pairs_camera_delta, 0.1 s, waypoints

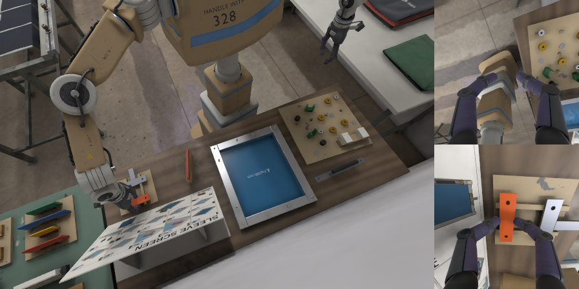R -309 217 815, 7 41 91, -37 -83 41, 22, tips 0 -19 145, 0 19 146. L 439 -360 871, 7 41 91, 11 90 -42, 34, tips 0 26 146, 0 -25 147. Base. Camera 836, -7 -41 -91

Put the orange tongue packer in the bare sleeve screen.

R: position x=+6 y=-27 z=-45 rotation rx=+0.4 ry=+0.0 rz=+0.5 grip=-15 thumb thumb_x=+0 thumb_y=+13 thumb_z=-4 index index_x=+0 index_y=-19 index_z=-7 | L: position x=+0 y=+0 z=+0 rotation rx=+0.0 ry=+0.2 rz=+0.6 thumb thumb_x=+0 thumb_y=+0 thumb_z=+0 index index_x=+0 index_y=+0 index_z=+0 | base forward=+0 left=+0 turn_left=+0.0
